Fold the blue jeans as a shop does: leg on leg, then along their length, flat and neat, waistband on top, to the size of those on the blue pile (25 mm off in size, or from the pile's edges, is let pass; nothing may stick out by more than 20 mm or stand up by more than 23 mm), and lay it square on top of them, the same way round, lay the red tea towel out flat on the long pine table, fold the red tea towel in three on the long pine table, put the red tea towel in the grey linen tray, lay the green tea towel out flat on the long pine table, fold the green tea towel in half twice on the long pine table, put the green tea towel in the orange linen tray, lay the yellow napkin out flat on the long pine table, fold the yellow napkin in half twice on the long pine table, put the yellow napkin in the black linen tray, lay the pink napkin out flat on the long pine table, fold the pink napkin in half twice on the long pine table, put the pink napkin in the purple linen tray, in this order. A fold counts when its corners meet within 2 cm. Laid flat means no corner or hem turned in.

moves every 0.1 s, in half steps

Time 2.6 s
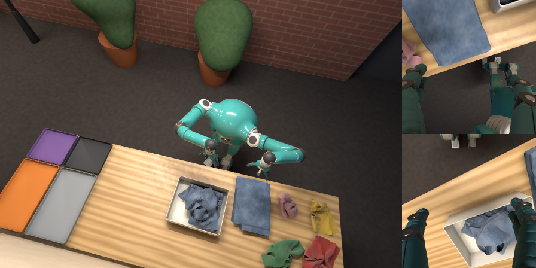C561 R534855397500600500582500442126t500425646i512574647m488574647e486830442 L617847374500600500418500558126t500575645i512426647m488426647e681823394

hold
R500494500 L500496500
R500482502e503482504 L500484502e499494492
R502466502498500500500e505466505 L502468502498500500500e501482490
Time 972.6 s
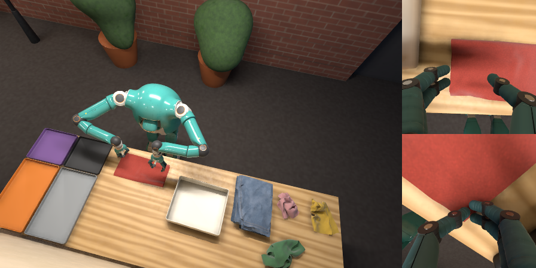C561 R371915429500600500415500447000t500493644i512508645m488508645e305841462 L445883390493595470403500523060t500538646i512462647m488462647e523831403

Rt500508497i500494498m500494498
Rt500505498
Rt500502500i500498500m500498500
Rt500493503i500504502m500504502
R500502500
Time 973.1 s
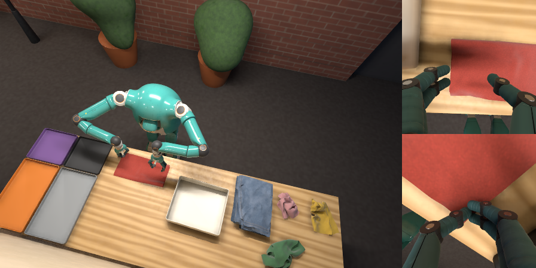C561 R371915429500600500415500447000t500494644i512507646m488507645e305841462 L445883390493595470403500523060t500538646i512462647m488462647e523831403

R500500500
hold
Rt500498501
Ri500502501
hold
Ri500502501
R500504500i500502501
R500506500
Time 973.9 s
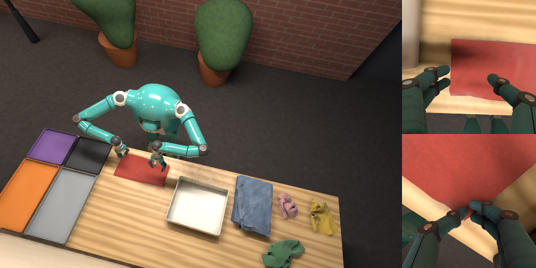C561 R371915429500600500415500447002t500490646i512508646m488509646e305841462 L445883390493595470403500523060t500538646i512462647m488462647e523831403

R500508500i500503501
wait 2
Rm500501501
Rt500499500
Ri500503501
hold
R500504500
Ri500504502m500501501
hold
R498502500t500492501i500511502m500508501
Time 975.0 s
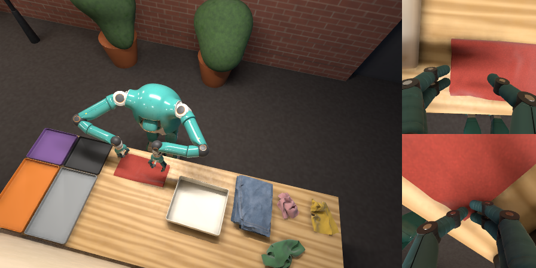C561 R371915429500600500415500447002t500490645i512509646m488509647e305841462 L445883390493595470403500523060t500538646i512462647m488462647e523831403

R498494500t500481500i500521501m500519500
R498482500t500470499i500532499m500529499
R500466498500504500500t500471499i500539497m500529499
R501458498500508500500t500483500i500519499m500518500
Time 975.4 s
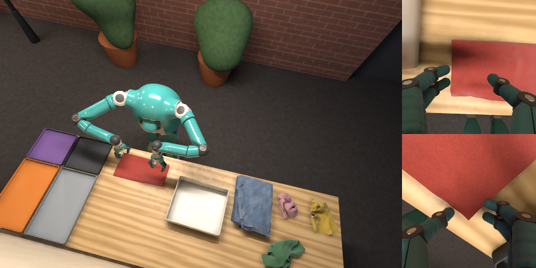C561 R371911429500600500415500448055t500463645i512538647m488534647e305839462 L445883390493595470403500523060t500538646i512462647m488462647e523831403

R502460500498518500500t500494500i500504500m500507500
R502464500496526499500i500495501
R502468500496530499500t500501500
R502470500496530499500
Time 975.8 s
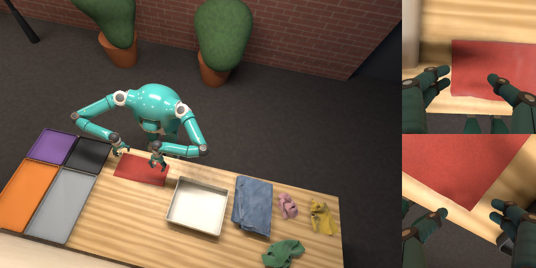C561 R371903429500600497407499463068t500457645i512542647m488541647e304835463 L445883390493595470403500523060t500538646i512462647m488462647e523831403

R501472498494530499500i500499500
R501474496494530499500i500499500
R501478496495530497500
R503478495495530497500
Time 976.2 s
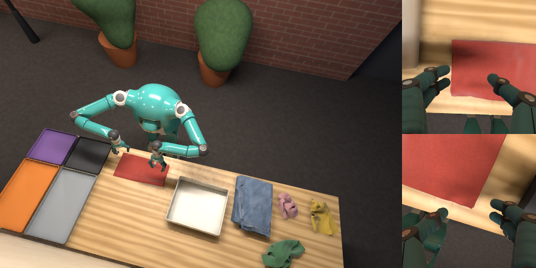C561 R371897428501600493401499485067t500458645i512541647m488541647e303833463 L445883390493595470403500523060t500538646i512462647m488462647e523831403

R503480493496530499500
R504482491496530499500
R504484491496530499500
R504486493496530499500
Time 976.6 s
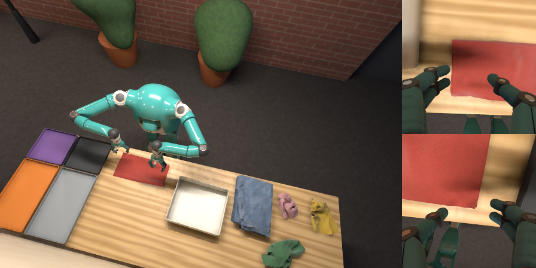C561 R372893426500599489400500508066t500458645i512541647m488541647e304832462 L445883390493595470403500523060t500538646i512462647m488462647e523831403

R504488493496530499500e504492493
R504490491494530499500e504492491
R505492486494530499500
R505496488495528497500
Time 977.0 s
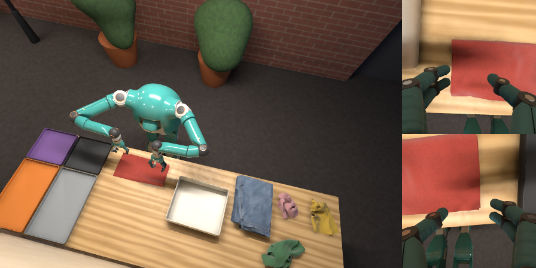C561 R373891424497599486405502530066t500458645i512541647m488541647e305831460 L445883390493595471403500523060t500538646i512462647m488462647e523831403

R505494488496526499500
R504498493498522499500
R504500493498514499500
R503500495498508500500
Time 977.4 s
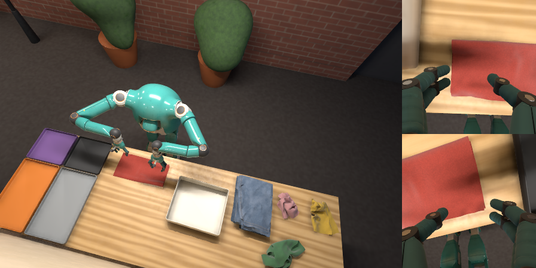C561 R374890422496599484411504545066t500458645i512541647m488541647e306831458 L445883390493595470403500523060t500538646i512462647m488462647e523831403

R501500498498504500500
hold
hold
hold
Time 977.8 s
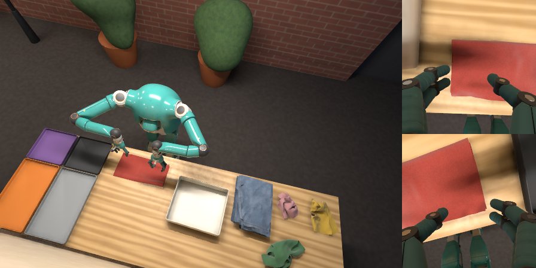C561 R374890422496598483412504547066t500458645i512541647m488541647e306831458 L445883390493595470403500523060t500538646i512462647m488462647e523831403

B495500500
B484500500
B469500500
B456500500
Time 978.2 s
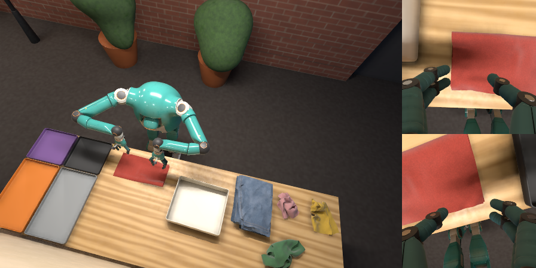C561 R376890430496599483412504547066t500458645i512541647m488541647e308832464 L446883398493595471403500523060t500538646i512462647m488462647e525831409

B446500500
B441500500
B441500500
B444500500
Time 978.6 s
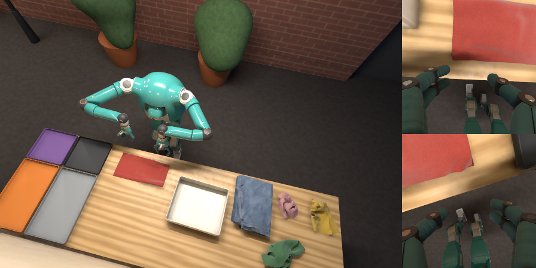C561 R382890455496598483412504547066t500458645i512541647m488541647e313831488 L452882424493595470403500523060t500538646i512462647m488462647e530831433

B452500500
B463500500
B476500500
B490500500
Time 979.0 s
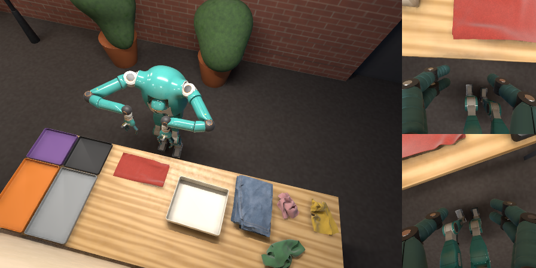C561 R385890470496598483412504547066t500458645i512541647m488541647e317831505 L456882439493595470403500523060t500538646i512462647m488462647e534831450

hold
hold
hold
hold
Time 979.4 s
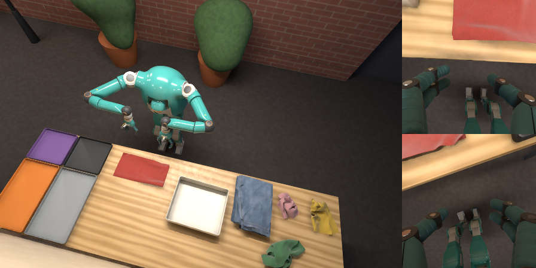C561 R385890469496598483412504547066t500458645i512541647m488541647e317832505 L455883437493595470403500523060t500538646i512462647m488462647e534831450

hold
hold
hold
R499500494500504500500t500496500i500504500m500504500 L500500498500496502500t500504500i500496500m500496500
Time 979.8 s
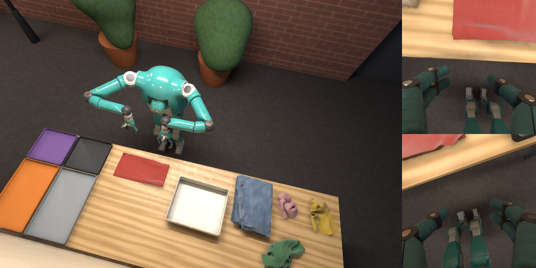C561 R385890469496598483412504547067t500457645i512541647m488541647e317831505 L455883437493595470403499523060t500538646i512462647m488462647e534831450

R497500488498508499500t500488500i500513500m500513500 L501500496500492502500t500513500i500488500m500488500
R496500482497512497500t500481500i500521500m500521500 L502502491501486504500t500521500i500480500m500480500
R495500479497516497500t500474500i500523500m500523500 L502504489501480506500t500525500i500475500m500475500
R496500472497522495500t500479500i500522499m500522499 L503504487502474508500t500524500i500475500m500475500
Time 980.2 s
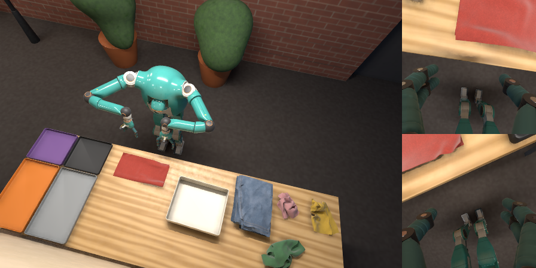C561 R384890465496598482417507556112t500434646i512564647m488564647e317832505 L456883436493595470401496510106t500562646i512439647m488439647e534832450

R495502470495526495500t500486500 L503504485502472510500t500515500
R493502471495526495500t500495500 L504504483502470510500i500491499m500491499
R491502469495526495500t500498500 L505506485502468510500t500505499
R491504469494526493500 L501508487502470510500t500502500
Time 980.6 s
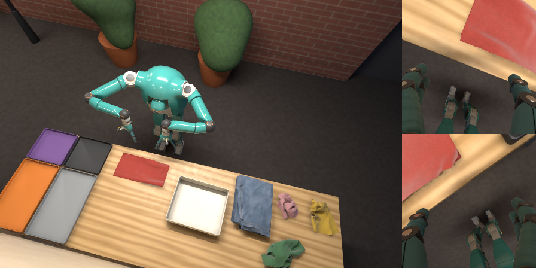C561 R382890458496598479431513571126t500425646i512575646m488574646e318833504 L457884432493595470401488487126t500575646i512426647m488426647e535834451

R491506471494526493500 L499510486502470510500t500501500
R494504473495526495500 L501512485502470510500
R496504476495526495500 L501512487502470508500
R498504476493526496500 L501514487502470508500
